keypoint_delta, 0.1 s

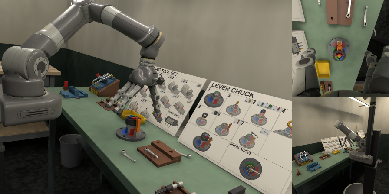R 6 258 848, -4 100 -1, -82 -4 -58, 152, tips 0 -92 176, 30 125 157, 0 90 178, -30 124 158. Base. Camera 390, 3 24 97, 99 -12 0

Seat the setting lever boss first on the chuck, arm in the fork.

R500496500492500495508501506t500511499i500500500m500488500r500501498 B500500500
